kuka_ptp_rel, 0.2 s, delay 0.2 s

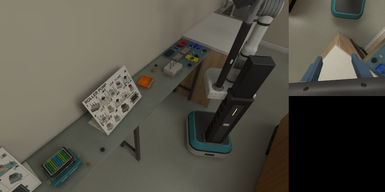R joints 18 -8 116 -1 72 -29, 386 -110 1224, 0 -1 -100, -19 98 -1, 61. Torso joints 556. Base. Camera -1086 602 1947, 65 9 -75, 13 -99 0

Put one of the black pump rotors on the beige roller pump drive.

PTP_REL {A1 -7.00, A2 1.52, A3 2.83, A4 -0.16, A5 -4.28, A6 0.47}
GRIP(28.6)
SET_base({forward 0.5, left 0.0, turn_left 0.00})
